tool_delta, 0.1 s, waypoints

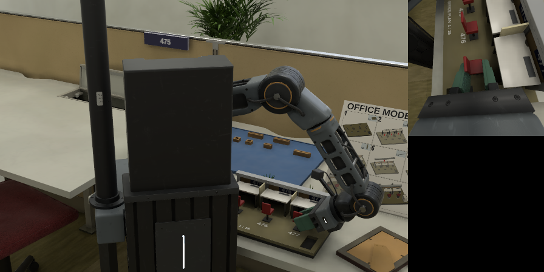R 264 764 1238, -71 57 42, 51 -1 86, 27. Base. Camera 812, 0 39 92, 100 0 0

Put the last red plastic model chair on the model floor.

R501500500501500500514 B500500500
